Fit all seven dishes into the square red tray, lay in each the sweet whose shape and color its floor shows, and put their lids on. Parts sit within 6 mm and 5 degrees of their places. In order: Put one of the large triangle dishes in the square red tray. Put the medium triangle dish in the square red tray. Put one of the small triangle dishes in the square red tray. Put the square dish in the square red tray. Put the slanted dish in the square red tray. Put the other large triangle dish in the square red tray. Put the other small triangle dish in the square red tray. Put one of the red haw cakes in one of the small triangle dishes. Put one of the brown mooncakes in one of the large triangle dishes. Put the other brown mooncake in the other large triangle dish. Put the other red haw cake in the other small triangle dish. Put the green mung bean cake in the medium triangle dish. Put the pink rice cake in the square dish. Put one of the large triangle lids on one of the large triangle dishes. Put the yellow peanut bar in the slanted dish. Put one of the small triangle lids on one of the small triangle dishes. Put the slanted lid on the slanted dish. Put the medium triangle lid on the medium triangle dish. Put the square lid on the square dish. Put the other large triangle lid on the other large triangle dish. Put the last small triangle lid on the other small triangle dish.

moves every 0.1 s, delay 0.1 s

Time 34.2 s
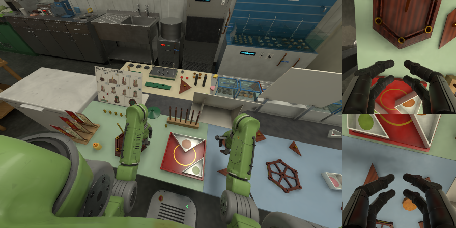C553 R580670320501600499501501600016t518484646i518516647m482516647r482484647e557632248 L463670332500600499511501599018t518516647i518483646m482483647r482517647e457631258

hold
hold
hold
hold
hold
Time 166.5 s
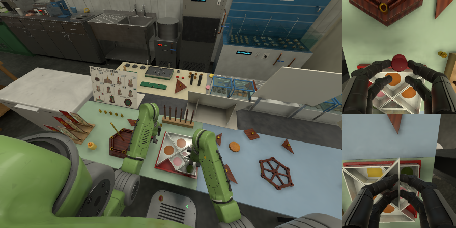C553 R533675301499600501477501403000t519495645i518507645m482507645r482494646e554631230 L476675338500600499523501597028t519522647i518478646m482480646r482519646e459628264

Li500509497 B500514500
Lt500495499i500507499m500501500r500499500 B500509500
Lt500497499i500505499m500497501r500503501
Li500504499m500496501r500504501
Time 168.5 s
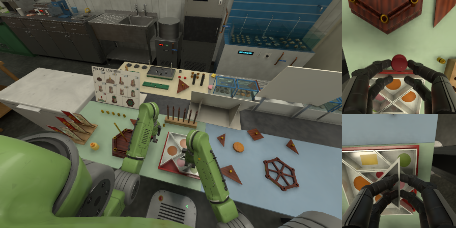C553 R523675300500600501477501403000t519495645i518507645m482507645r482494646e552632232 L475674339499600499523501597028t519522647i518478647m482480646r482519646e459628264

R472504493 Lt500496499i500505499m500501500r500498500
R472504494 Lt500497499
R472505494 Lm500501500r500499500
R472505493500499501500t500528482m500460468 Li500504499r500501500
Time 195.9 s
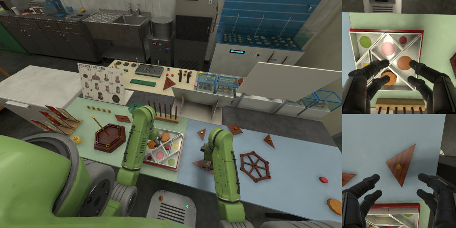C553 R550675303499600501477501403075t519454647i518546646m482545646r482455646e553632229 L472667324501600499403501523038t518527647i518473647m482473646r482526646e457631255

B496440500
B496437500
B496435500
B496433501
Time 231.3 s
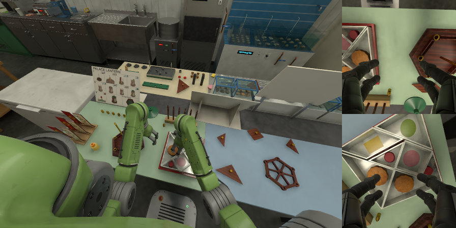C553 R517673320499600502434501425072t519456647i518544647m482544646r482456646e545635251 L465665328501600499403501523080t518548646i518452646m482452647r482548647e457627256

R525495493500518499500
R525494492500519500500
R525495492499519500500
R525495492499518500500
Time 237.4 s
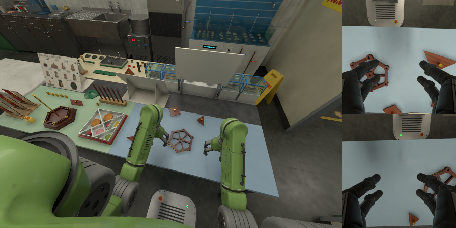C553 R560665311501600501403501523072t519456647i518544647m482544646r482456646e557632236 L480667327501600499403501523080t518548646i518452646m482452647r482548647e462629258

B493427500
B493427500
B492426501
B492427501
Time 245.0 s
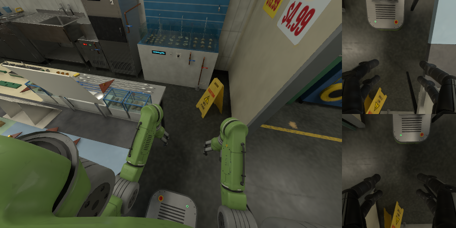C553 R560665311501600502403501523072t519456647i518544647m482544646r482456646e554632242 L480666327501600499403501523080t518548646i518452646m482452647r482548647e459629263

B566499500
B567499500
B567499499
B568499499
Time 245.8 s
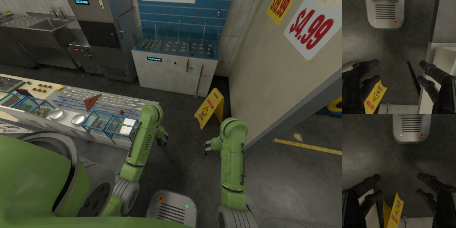C553 R560665311501600502403501523072t519456647i518544647m482544646r482456646e554632241 L480667327501600499403501523080t518548646i518452646m482452647r482548647e459629262

B568499499
B568499500
B567500500
B566500500
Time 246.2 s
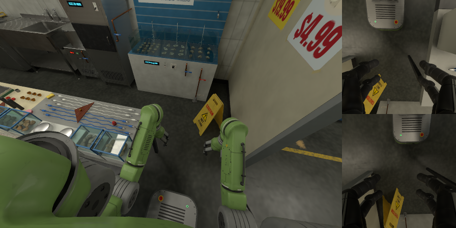C553 R560665311501600502403501523072t519456647i518544647m482544646r482456646e554632241 L480667327501600499403501523080t518548646i518452646m482452647r482548647e459629263

B566499500
B566499500
B564499499
B563499499
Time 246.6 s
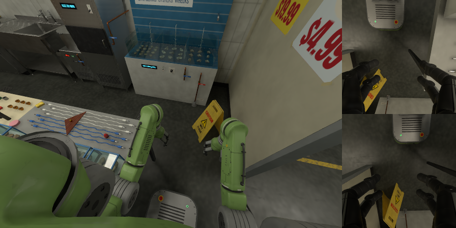C553 R560665311501600502403501523072t519456647i518544647m482544646r482456646e554632241 L480666327501600499403501523080t518548646i518452646m482452647r482548647e459629262

B562499500
B562500500
B561500500
B559499500
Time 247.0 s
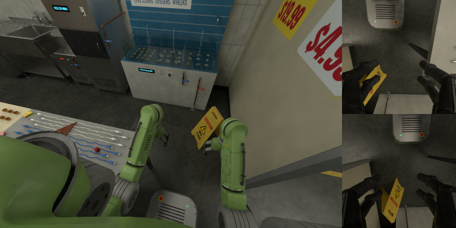C553 R560665311501600502403501523072t519456647i518544647m482544646r482456646e554632241 L480666327501600499403501523080t518548646i518452646m482452647r482548647e458629262

B558499500
B556499499
B555499499
B553499500
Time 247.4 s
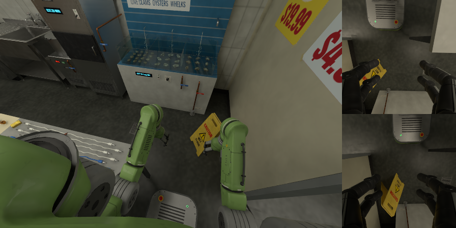C553 R560665311501600501403501523072t519456647i518544647m482544646r482456646e554632240 L480667327501600499403501523080t518548646i518452646m482452647r482548647e458629261

B552500500
B550500500
B549500500
B547499500
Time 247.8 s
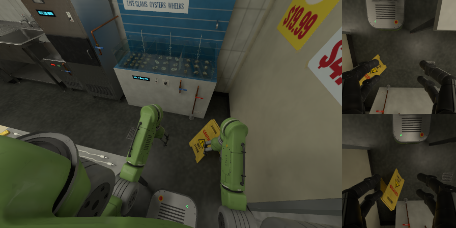C553 R560665311501600502403501523072t519456647i518544647m482544646r482456646e553632238 L480666327501600499403501523080t518548646i518452646m482452647r482548647e458629259

B544499499
B542499500
B540500500
B539500500
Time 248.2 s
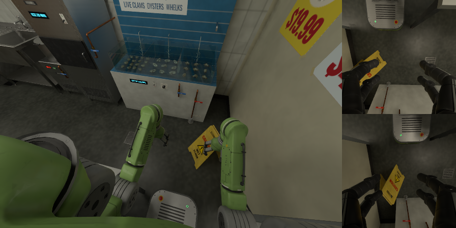C553 R560665311501600501403501523072t519456647i518544647m482544646r482456646e553632237 L480667327501600499403501523080t518548646i518452646m482452647r482548647e458629258

B536500499
B534499500
B531499500
B529500500
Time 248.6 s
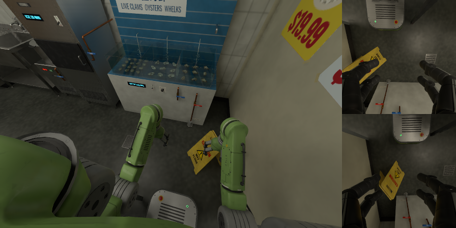C553 R560665311501600501403501523072t519456647i518544647m482544646r482456646e554632239 L480667327501600499403502523080t518548646i518452646m482452647r482548647e458629260

B527500500
B525500500
B522499500
B519500500
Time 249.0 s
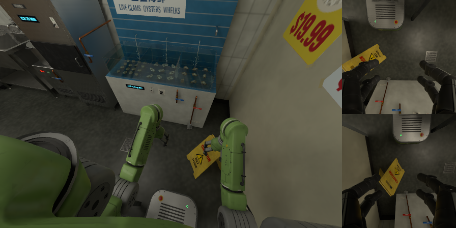C553 R560665311501600502403501523072t519456647i518544647m482544646r482456646e553632238 L480666327501600499403501523080t518548646i518452646m482452647r482548647e458629260

B517500500
B514500500
B512499500
B509500500
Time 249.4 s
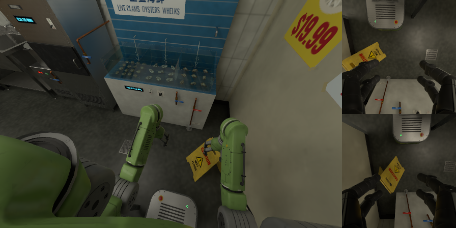C553 R560665311501600501403501523072t519456647i518544647m482544646r482456646e553632238 L480667327501600499403501523080t518548646i518452646m482452647r482548647e458629259

B507500500
hold
hold
hold
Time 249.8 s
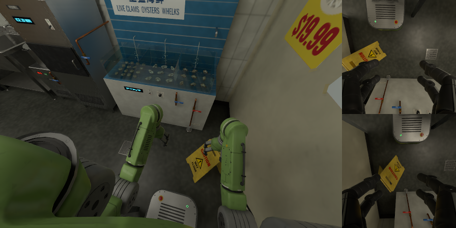C553 R560665311501600501403501523072t519456647i518544647m482544646r482456646e553632237 L480667327501600499403501523080t518548646i518452646m482452647r482548647e458629258

hold
B501500502
B504500507
B508500514
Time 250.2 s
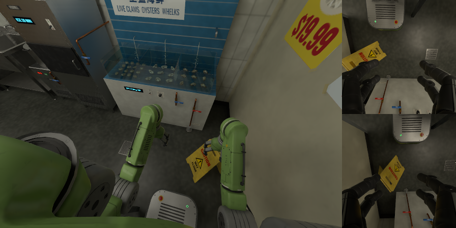C553 R560665311501600502403501523072t519456647i518544647m482544646r482456646e553632239 L480666327501600499403501523080t518548646i518452646m482452647r482548647e458629260

B513500521
B517500528
B521501534
B525501541
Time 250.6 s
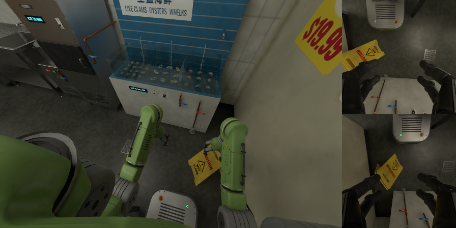C553 R560665311501600502403501523072t519456647i518544647m482544646r482456646e553632240 L480666327501600499403501523080t518548646i518452646m482452647r482548647e458629260

B529501547
B532501553
B535502559
B538503564
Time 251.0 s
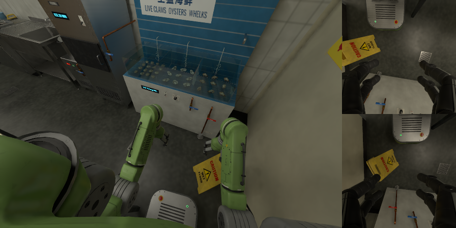C553 R560665311501600502403501523072t519456647i518544647m482544646r482456646e553632242 L480666327501600499403501523080t518548646i518452646m482452647r482548647e457629261

B541503569
B544503573
B546503577
B548503580
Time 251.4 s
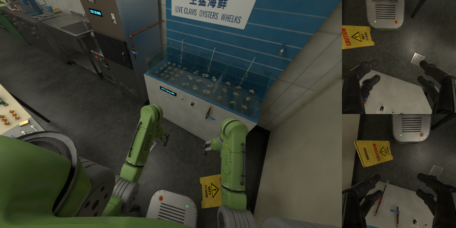C553 R560665311501600502403501523072t519456647i518544647m482544646r482456646e553632242 L480666327501600499403501523080t518548646i518452646m482452647r482548647e457629261

B549504583
B550504585
B551504586
B552504587
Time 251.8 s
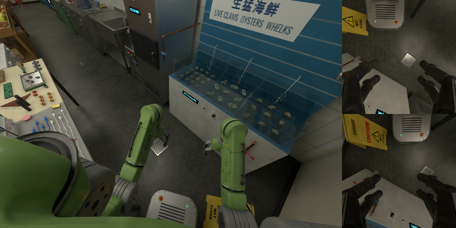C553 R560665311501600502403501523072t519456647i518544647m482544646r482456646e553632242 L480666327501600499403501523080t518548646i518452646m482452647r482548647e457629260

B553505588
B552504587
B552504587
B551504586
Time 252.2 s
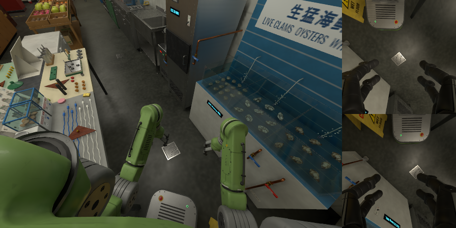C553 R560665311501600501403501523072t519456647i518544647m482544646r482456646e553632242 L480667327501600499403501523080t518548646i518452646m482452647r482548647e457629260

B550504584
B548504581
B547503578
B545503575
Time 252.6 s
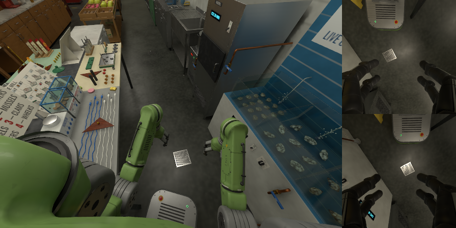C553 R560665311501600501403501523072t519456647i518544647m482544646r482456646e553632241 L480666327501600499403501523080t518548646i518452646m482452647r482548647e457629260

B542503571
B539503566
B536502560
B533501555
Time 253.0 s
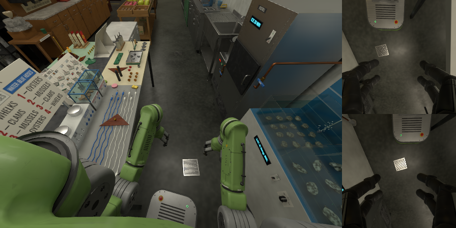C553 R560665311501600501403501523072t519456647i518544647m482544646r482456646e553632240 L480667327501600499403501523080t518548646i518452646m482452647r482548647e457629259

B530501550
B526501544
B522501538
B518501531
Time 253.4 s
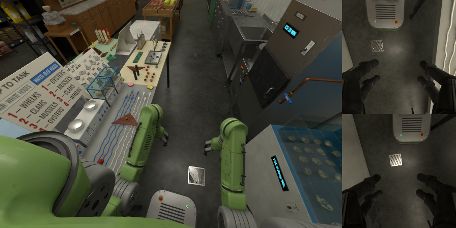C553 R560665311501600501403501523072t519456647i518544647m482544646r482456646e553632239 L480667327501600499403501523080t518548646i518452646m482452647r482548647e457629259

B515500524
B510500516
B506500510
hold
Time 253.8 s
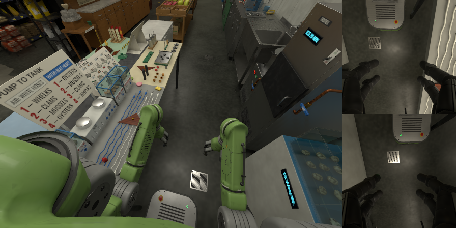C553 R560665311501600501403501523072t519456647i518544647m482544646r482456646e553632237 L480667327501600499403502523080t518548646i518452646m482452647r482548647e458629258

hold
hold
hold
hold
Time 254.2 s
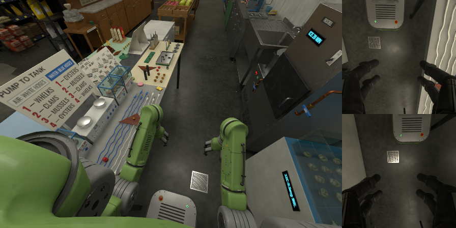C553 R560665311501600502403501523072t519456647i518544647m482544646r482456646e553632238 L480666327501600499403501523080t518548646i518452646m482452647r482548647e458629259

hold
B501499501
B503497504
B506493508
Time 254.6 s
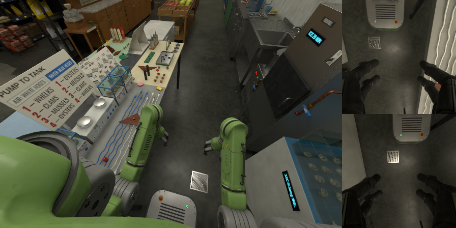C553 R560665311501600502403501523072t519456647i518544647m482544646r482456646e553632238 L480667327501600499403501523080t518548646i518452646m482452647r482548647e458629259

B510490512
B513487515
B516484518
B518481522
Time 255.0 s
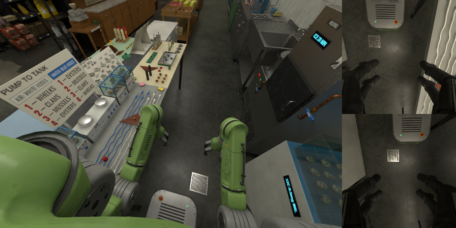C553 R560665311501600502403501523072t519456647i518544647m482544646r482456646e555632240 L480666327501600499403502523080t518548646i518452646m482452647r482548647e459629260

B521478525
B524476529
B527473532
B529471535
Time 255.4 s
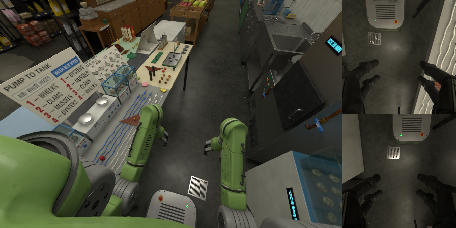C553 R560665311501600502403501523072t519456647i518544647m482544646r482456646e555632240 L480666327501600499403502523080t518548646i518452646m482452647r482548647e460629260

B532468537
B535466541
B537463544
B540461546
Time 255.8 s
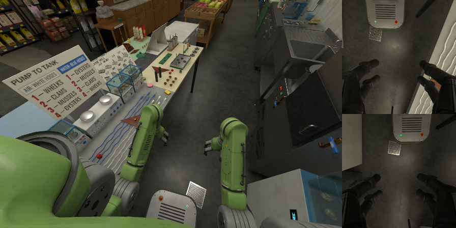C553 R560665311501600502403501523072t519456647i518544647m482544646r482456646e556632240 L480666327501600499403502523080t518548646i518452646m482452647r482548647e460629260

B544459550
B547457554
B546455553
B548453555
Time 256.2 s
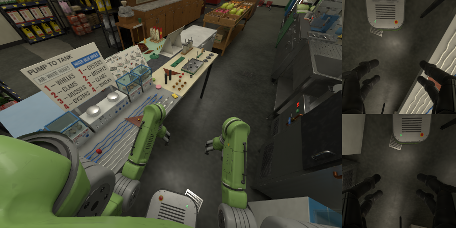C552 R566664314502600502403501523072t519456647i518544647m482544646r482456646e563633247 L486666330502600500403502523080t518548646i518452646m482452647r482548647e468629267

B548453556
B549452559
B551452560
B553450562
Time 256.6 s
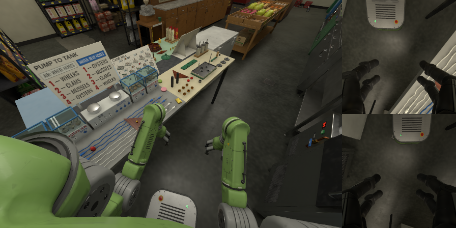C552 R564665313501600502403501523072t519456647i518544647m482544646r482456646e561633246 L484666330502600500403502523080t518548646i518452646m482452647r482548647e466630265

B554449563
B556446563
B557446564
B557446565
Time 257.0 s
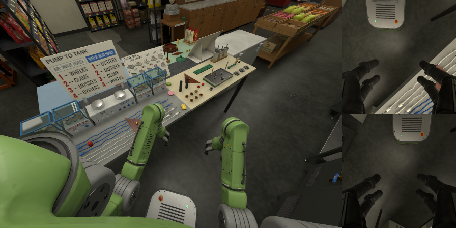C553 R559666311500600501403500523072t519456647i518544647m482544646r482456646e553632240 L479666327500600499403501523080t518548646i518452646m482452647r482548647e457629259

B556447567
B557447566
B560444566
B559444566
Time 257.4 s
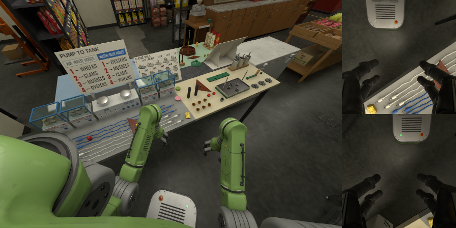C553 R557665309501600502403501523072t519456647i518544647m482544646r482456646e552632238 L477666325501600499403501523080t518548646i518452646m482452647r482548647e456629256

B556446565
B555448565
B554449564
B554450563
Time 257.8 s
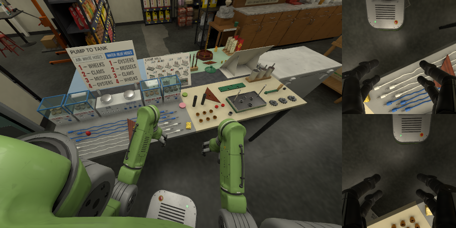C553 R555665309501600502403501523072t519456647i518544647m482544646r482456646e551632237 L475666325501600499403501523080t518548646i518452646m482452647r482548647e455629256

B554449562
B552451560
B550452558
B549452557
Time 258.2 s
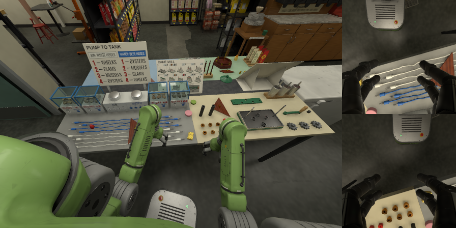C552 R560664311502600502403501523072t519456647i518544647m482544646r482456646e557632242 L480666327502600500403502523080t518548646i518452646m482452647r482548647e462629261

B548453555
B546455553
B544458551
B541460549
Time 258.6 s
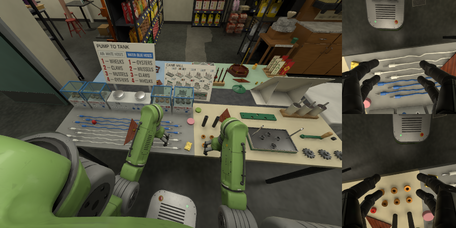C553 R559665311501600501403500523072t519456647i518544647m482544646r482456646e554632240 L479666327501600499403501523080t518548646i518452646m482452647r482548647e458629260

B539462546
B537464543
B534466541
B532468538
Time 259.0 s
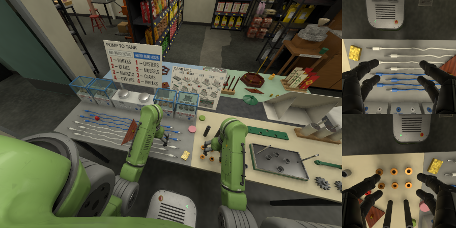C553 R560665311501600502403501523072t519456647i518544647m482544646r482456646e555632240 L480666327501600499403501523080t518548646i518452646m482452647r482548647e459629260

B529471534
B527474531
B523476528
B521479525
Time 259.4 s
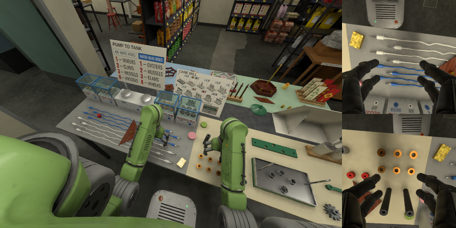C553 R559665311501600502403501523072t519456647i518544647m482544646r482456646e553632239 L480666327501600499403501523080t518548646i518452646m482452647r482548647e458629259

B518481522
B515484518
B512487514
B509491511
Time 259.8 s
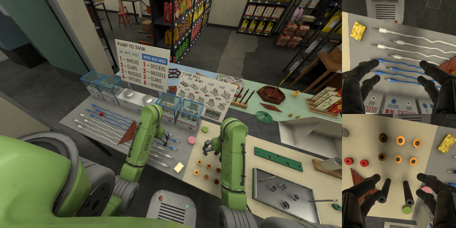C553 R560665311501600501403501523072t519456647i518544647m482544646r482456646e553632238 L480666327501600499403501523080t518548646i518452646m482452647r482548647e458629259

B506494508
hold
hold
hold
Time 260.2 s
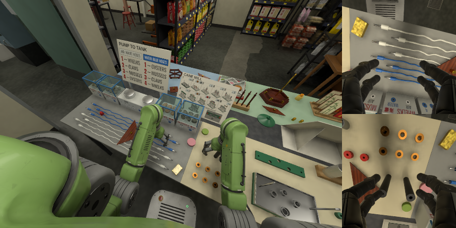C553 R560665311501600501403501523072t519456647i518544647m482544646r482456646e552632237 L480666327501600499403501523080t518548646i518452646m482452647r482548647e457629258

hold
hold
hold
R501499501500498500500
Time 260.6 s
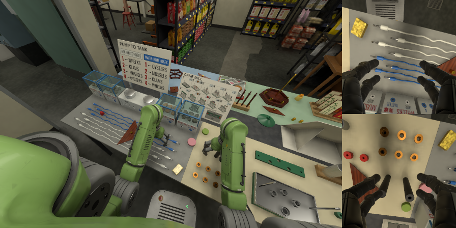C553 R560665311501600502403501523072t519456647i518544647m482544646r482456646e553632238 L480667327501600499403501523080t518548646i518452646m482452647r482548647e458629259

R501499503501495500500
R501498505502491501500e501497503
R502498508502488501500e501494504 Le500500500
R503498511502485501500
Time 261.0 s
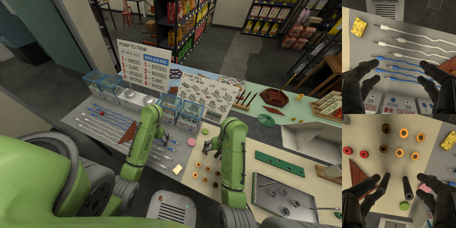C553 R560665312500600503401500516072t519456647i518544647m482544646r482456646e553632239 L480667327501600499403501523080t518548646i518452646m482452647r482548647e458629259

R504499512503483501500
R505498513504482501500
R504497513503481501500
R504497513503481501500
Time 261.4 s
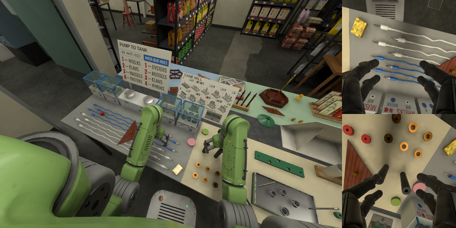C553 R562665318497600506401498489072t519456647i518544647m482544646r482456646e554630243 L480668327501600499403501523080t518548646i518452646m482452647r482548647e458630259

R504497513503482501500
R504498513503482501500
R503498514503482501500
R504498513503482502500
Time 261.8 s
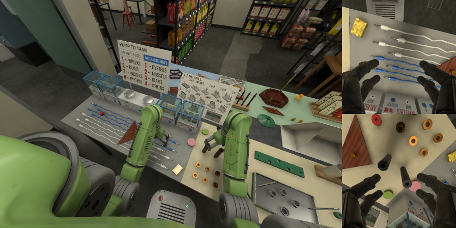C553 R563664324494599509407497462072t519456647i518544647m482544646r482456646e556629249 L480667327501600499403501523080t518548646i518452646m482452647r482548647e458630259

R505497513504482501500
R505497513504482501500
R504497513503482501500
R504498513503482501500
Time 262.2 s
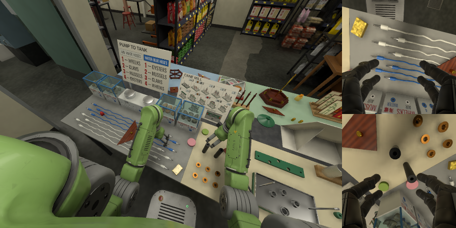C553 R565663329489599511421498439072t519456647i518544647m482544646r482456646e557627254 L480667327501600499403501523080t518548646i518452646m482452647r482548647e458630259

R503498512503482501500
R503499512503482502500
R503500512503482502500
R502501512504482501500
